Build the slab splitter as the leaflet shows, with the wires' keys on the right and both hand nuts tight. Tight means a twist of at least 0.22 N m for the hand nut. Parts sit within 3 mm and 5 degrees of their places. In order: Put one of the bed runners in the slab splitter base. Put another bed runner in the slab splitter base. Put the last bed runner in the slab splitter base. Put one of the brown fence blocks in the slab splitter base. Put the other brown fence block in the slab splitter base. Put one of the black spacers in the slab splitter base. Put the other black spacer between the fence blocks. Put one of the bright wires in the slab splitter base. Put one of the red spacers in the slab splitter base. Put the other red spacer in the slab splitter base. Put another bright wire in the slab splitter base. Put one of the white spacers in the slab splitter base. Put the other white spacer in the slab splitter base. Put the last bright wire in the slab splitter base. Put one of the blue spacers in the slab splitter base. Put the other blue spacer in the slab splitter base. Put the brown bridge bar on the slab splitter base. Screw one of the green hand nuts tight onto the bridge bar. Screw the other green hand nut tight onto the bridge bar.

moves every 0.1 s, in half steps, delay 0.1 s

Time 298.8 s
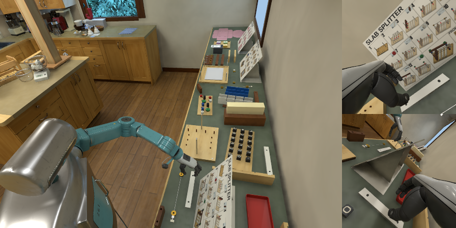C539 R543726284500600501526499597043t515519624i521576625m504576625e471681252 L505724405500600500401500515039t515478624i521426625m504424625e423676451

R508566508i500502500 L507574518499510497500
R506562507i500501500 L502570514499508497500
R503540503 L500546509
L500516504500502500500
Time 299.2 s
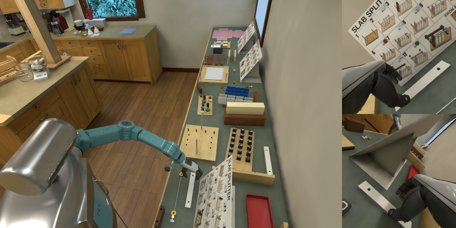C539 R545739286500600500527500596043t515518624i521576625m504576625e472685258 L507739409500600500402500522044t515482624i521424625m504423625e421682450

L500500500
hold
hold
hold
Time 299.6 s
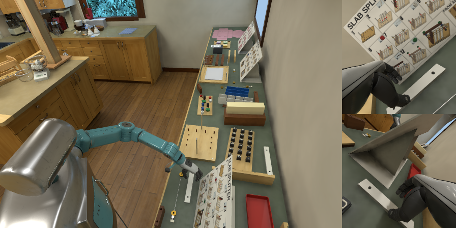C539 R545741286500600500526500596044t515518624i521576625m504576625e473685259 L507741409500600500403500523044t515482625i521424625m504423625e420683450

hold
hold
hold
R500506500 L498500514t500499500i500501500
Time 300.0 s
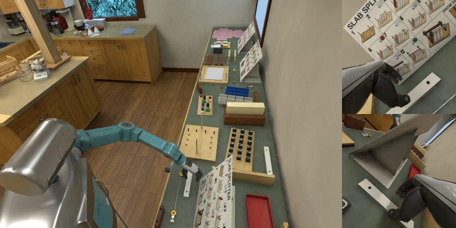C539 R546741286500600500527500596044t515518624i521576625m504576625e473685259 L507741409500600500403500523044t515482625i521424625m504423625e420683450

R500514500 L499500528t500497500
R498516499 L498502534t500493499i500504500m500501500
R498514499 L498504534t500499500i500501500m500499500
R500516500 L499506532t500501500m500502500
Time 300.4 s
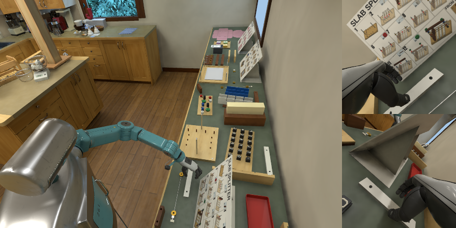C539 R545743286500600500527500596044t515518624i521576625m504576625e473686260 L507741414500600500403500523040t515480624i521425625m504423625e419682451

R500516500 L499508532502498501500
R500516500 L500516529
R500514500500502500500 L500522524t500501500
R500514500 L500528515
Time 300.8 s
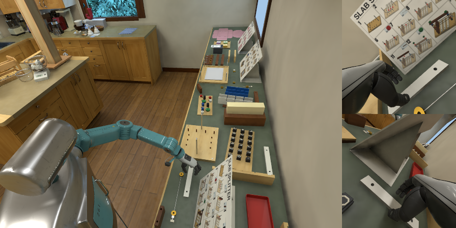C539 R545746286500600500526500596044t515518624i521576625m504576625e473686261 L506743421500600500402500522040t515480624i521425625m504425625e417683453

R500514500 L499530508
L499520502
hold
hold
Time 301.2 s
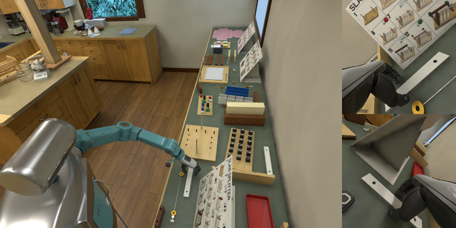C539 R545749286500600500527500596044t515518624i521576625m504576625e473687262 L506749423500600500402500522040t515481624i521425625m504425625e417685452

R500500500
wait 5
R500504500 L499504502
R500506500 L498508504
R500506500 L498510504
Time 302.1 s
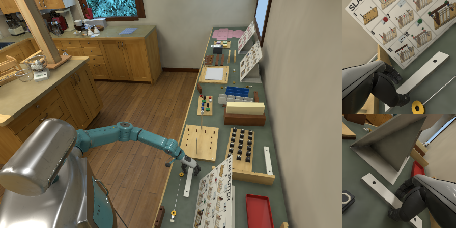C539 R545750286500600500527500596044t515518624i521576625m504576625e473687262 L506749423500600500402500522040t515481624i521425625m504425625e417685452

R500506500 L498508504
R500508500502498501500 L498508504
R500506500 L498508504500502500500
R501504503
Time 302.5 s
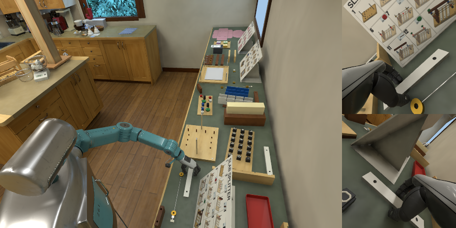C539 R545751286500600501527499596044t515518624i521576625m504576625e474686264 L506751424500600500402500522040t515481624i521425625m504425625e416685452

hold
R500502500
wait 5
Li500501500
Rt500502500i500498500m500498500 Lt500498500i500502500m500501500
Rt500505500i500495500m500495500 Lt500495500i500505500m500504500
hold
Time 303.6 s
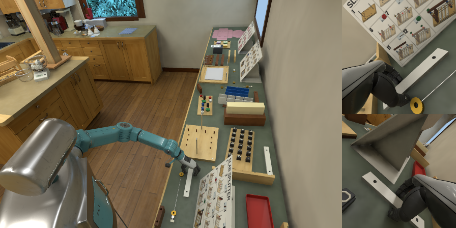C539 R545751286500600501526499596044t515517624i521576625m504576625e474686265 L506751424500600500403500523040t515481624i521426625m504425625e416686452

Ri500495500m500495500 Lt500496500i500504500m500504500
Rt500504500i500495500m500495500 Lt500496500i500504500m500504500
Rt500504500i500495500m500495500 Lt500496500i500504500m500504500
Rt500504500i500495500m500495500 Lt500496500i500505500m500504500
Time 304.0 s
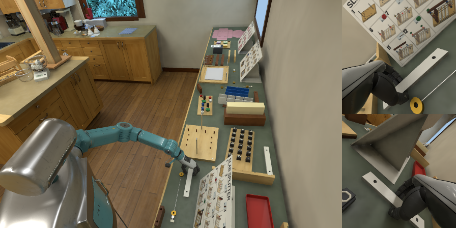C539 R545751286500600501526499596034t515521624i521570625m504570625e474686265 L506751424500600500403500523031t515476624i521431625m504430625e416686452

Rt500505500i500495500m500495500 Lt500495500i500505500m500504501
Rt500505500i500495500m500495500 Lt500499500i501500500m500504501
Rt500505500i500494500m500495500 Lt500497499i500502499m499500500
Rt500504499i500498499m500499499 Lt501486496i499509497m500503498
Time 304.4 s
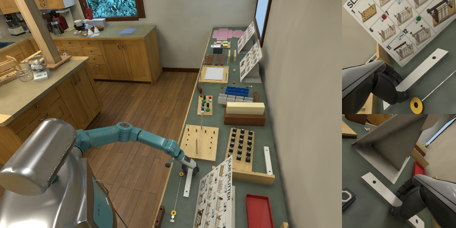C539 R545751286500600500526500596026t515524625i521565626m504564626e474686265 L506751424500600500403500523025t515474625i521434626m504434626e416686452

Rt501515496i500492497m500496498 Lt502476493i499515496m500506497
Rt502525493i499486495m500493497 Lt503472490i499518494m501508496
R501494503t503529491i499483494m500491497 L501494498e502490505
R501484503t502527491m500491496 L501484498m500509497
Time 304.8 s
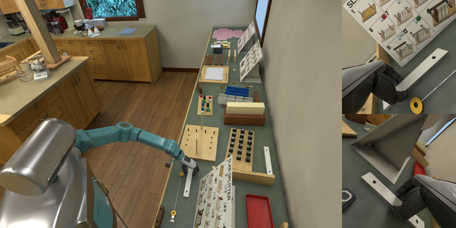C539 R545751286500600500526500596023t515526624i521563625m504563625e474686265 L506751424500600500403500523022t515472624i521435625m504434625e416686452

R500476500t502527491i499482494m501490496 L503474499i499518494
R498474499 L500474500
R500476500 L500474500
R502478501 L502476501
